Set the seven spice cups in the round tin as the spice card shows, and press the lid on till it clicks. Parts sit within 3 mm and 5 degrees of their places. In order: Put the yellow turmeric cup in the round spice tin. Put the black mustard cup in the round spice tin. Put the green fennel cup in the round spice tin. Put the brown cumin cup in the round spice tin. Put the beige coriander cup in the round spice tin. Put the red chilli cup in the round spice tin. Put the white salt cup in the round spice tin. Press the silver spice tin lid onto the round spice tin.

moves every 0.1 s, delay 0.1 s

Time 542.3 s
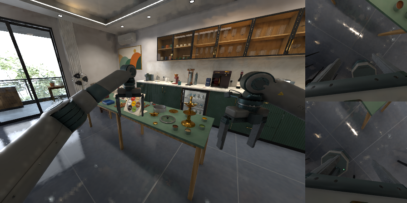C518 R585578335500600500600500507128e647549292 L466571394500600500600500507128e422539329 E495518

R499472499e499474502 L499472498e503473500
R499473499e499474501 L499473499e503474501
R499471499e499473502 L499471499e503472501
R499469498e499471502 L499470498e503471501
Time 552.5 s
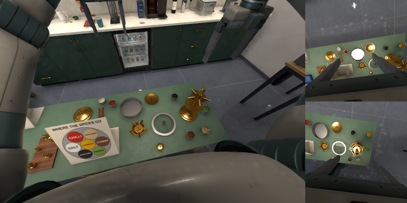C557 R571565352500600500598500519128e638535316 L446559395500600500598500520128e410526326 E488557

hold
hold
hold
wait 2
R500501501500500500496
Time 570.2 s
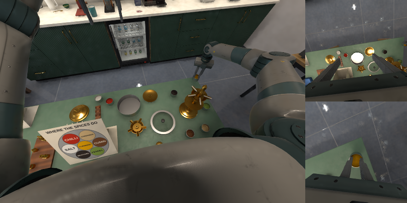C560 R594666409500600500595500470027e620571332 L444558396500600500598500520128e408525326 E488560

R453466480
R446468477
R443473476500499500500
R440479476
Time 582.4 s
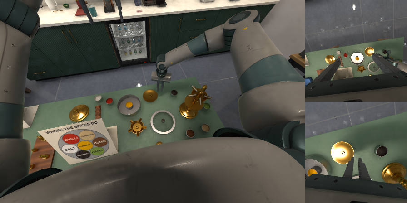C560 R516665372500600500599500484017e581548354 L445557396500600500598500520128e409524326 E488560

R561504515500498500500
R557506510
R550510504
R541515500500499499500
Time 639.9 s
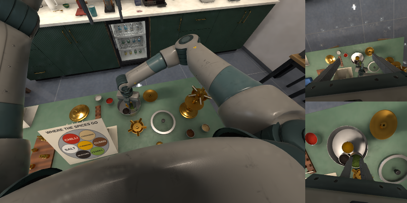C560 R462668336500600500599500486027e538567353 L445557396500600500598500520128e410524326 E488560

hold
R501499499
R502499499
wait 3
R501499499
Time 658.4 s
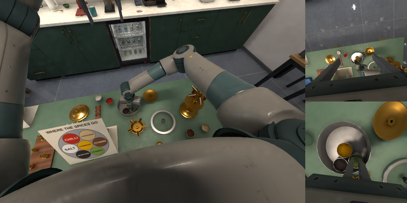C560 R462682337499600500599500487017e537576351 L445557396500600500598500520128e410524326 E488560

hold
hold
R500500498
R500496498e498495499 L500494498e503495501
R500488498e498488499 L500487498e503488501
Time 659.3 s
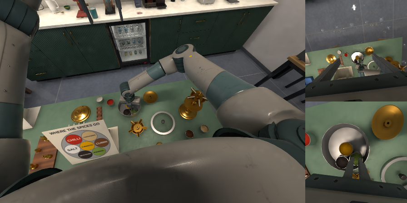C560 R462682337500600500599500487017e537577351 L445556396500600500598500520128e410525326 E488560

R501471499e500473500 L501471498e504472501
R500472500e499473500 L501472499e505473501
R500473499e499475499 L501474498e504474501
R500473499e499475499 L501473498e504474501
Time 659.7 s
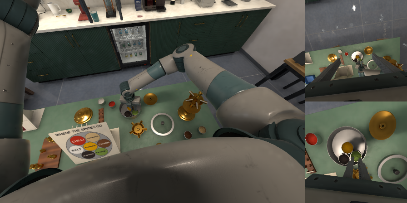C560 R462681337500600500599500487017e537575351 L445556396500600500598500520128e410523326 E488560

R501474499e499476499 L501474498e503474501
R501479499e499478498 L500478498e501478502
R501487499 Le502486502
hold
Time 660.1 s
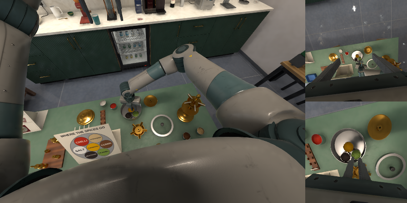C560 R462683337500600500599500487017e537576351 L445557396500600500598500520128e409525326 E488560

hold
hold
hold
hold
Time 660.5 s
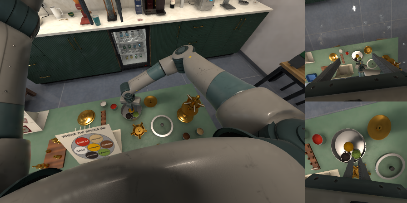C560 R462683337500600500599500487017e537576350 L444558396500600500598500520128e410525326 E488560

R504498497
R508498494
R515499491
R522501488
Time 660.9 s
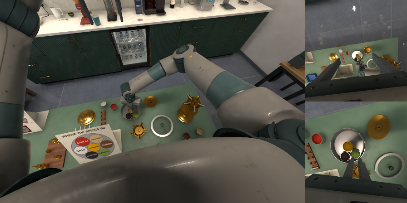C560 R464683336500600500599500487017e538576351 L444558395500600500598500520128e409525326 E488560

R530503485
R537504482
R544502476
R550500472
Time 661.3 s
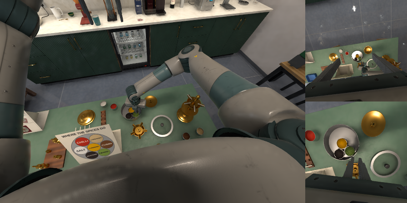C560 R475684330500600500599500487017e547577352 L444558395500600500598500520128e409525326 E488560

R555499469
R559501468 L501499498
R560503467
R559503467
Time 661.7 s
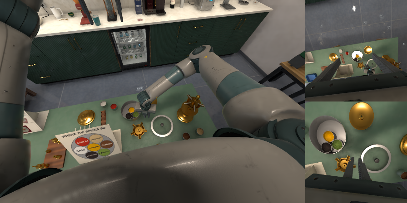C560 R490684322499600500599501487017e558578352 L444558395500600500598500520128e409525326 E488560

R558503466e543506493
R558503465
R558503466e552513485
R559503467e560518479
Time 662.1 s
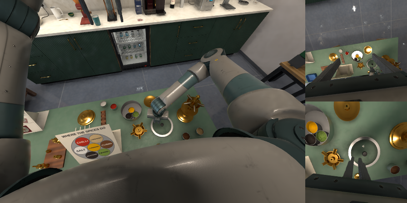C560 R511686310499600500599501487017e577581349 L444558396500600500598500520128e409525326 E488560

R560503469e568522471
R560503469e571520466
R559503470e572518460
R558504471e569514457
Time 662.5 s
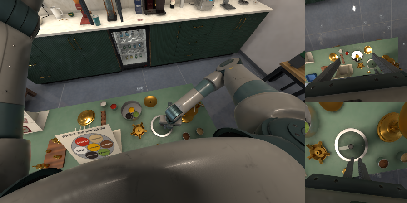C560 R530687300499600500599501487017e599588338 L444558396500600500598500520128e409525326 E488560

R556505472e568510453
R554506475500500499500e564504453
R551507480e559498453
R548510486e554494454
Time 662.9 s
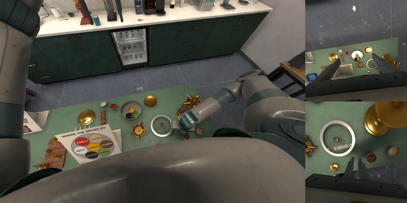C560 R545688293500600500599500487017e615591327 L444558396500600500598500520128e409525326 E488560

R543514492e544491461
R537517496
R528519499
R520520499e514499484
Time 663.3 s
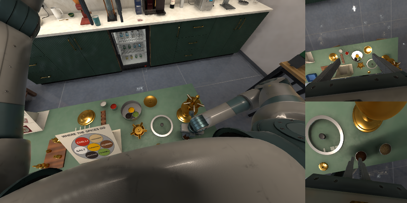C560 R559693291500600500599500487017e630589314 L444558396500600500598500520128e409525326 E488560

R513520500e509504486
R507518500e505508488
R505514499
R503511499
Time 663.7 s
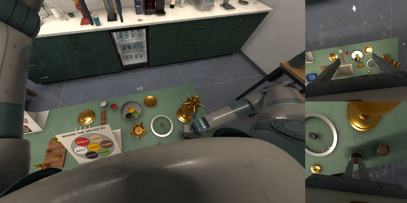C560 R563700291500600499599500487017e634589308 L444558396500600500598500520128e409525326 E488560

hold
hold
hold
hold
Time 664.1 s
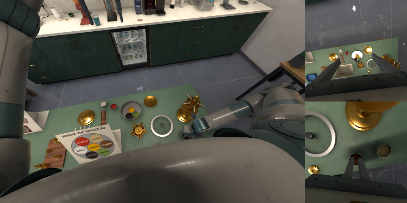C560 R564702291500600500599500487017e634591307 L444558396500600500598500520128e409525326 E488560

hold
hold
R498499499
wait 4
R499501498
R499504498
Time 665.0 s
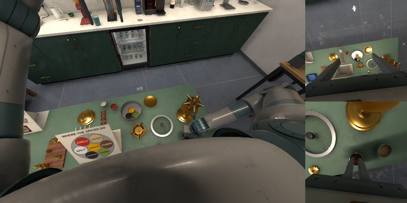C560 R564702291500600500599500487017e634591307 L444558396500600500598500520128e409525326 E488560

R499508498
R500512498
R500512498
R500511498
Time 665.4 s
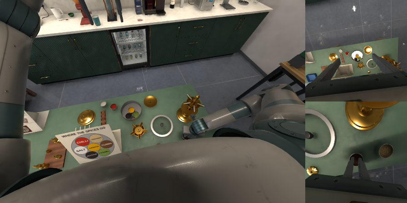C560 R564706291500600500599500487017e633593307 L444558396500600500598500520128e409525326 E488560

R500508498
R499505499500500500516
R499502499
hold
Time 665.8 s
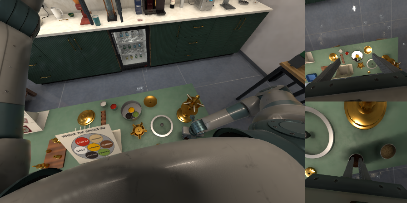C560 R564708290500600500599500487027e633594307 L444558396500600500598500520128e409525326 E488560

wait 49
R499496499
R499492499
R496485500
R492479501
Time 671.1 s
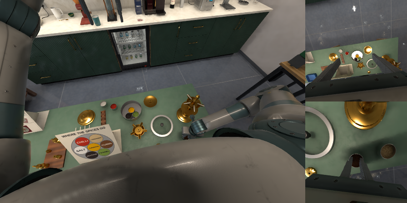C560 R564707290500600500599500487028e633594307 L444558396500600500598500520128e409525326 E488560

R484472503
R478467504
R468463505e482499522
R459462506e473504529
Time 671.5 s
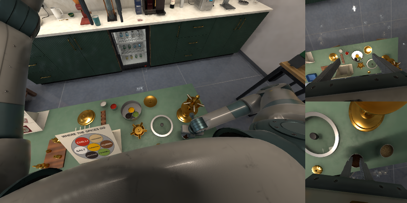C560 R560699292500600500599500487028e632592309 L444558396500600500598500520128e409525326 E488560

R450463507e461509535
R444465508
R440467509
R439469510
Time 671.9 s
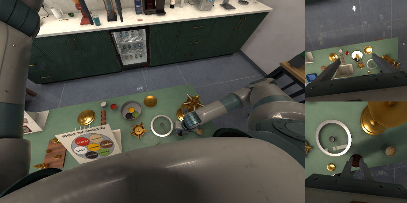C560 R546688294500600500599500486028e622594319 L444558396500600500598500520128e409525326 E488560

R439471511
R440474514
R440477518
R440479522e440496531
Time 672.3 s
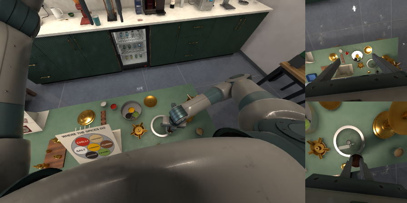C560 R527679298500600499599500487028e604598330 L444558396500600500598500520128e409525326 E488560

R440482527e442492528
R441485531e446489525
R443489537
R445493542
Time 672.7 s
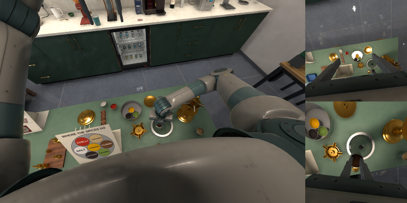C560 R508673307501600499599499487028e585597339 L444558396500600500598500520128e409525326 E488560

R449496546
R451499548
R453503551
R456507552
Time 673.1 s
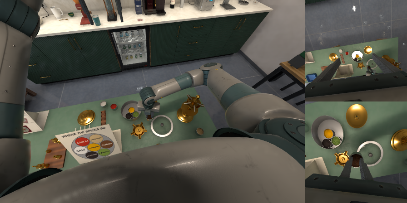C560 R491672321501600499599499487028e571593345 L444558396500600500598500520128e409525326 E488560

R458511551
R461514547
R465518540
R470521534
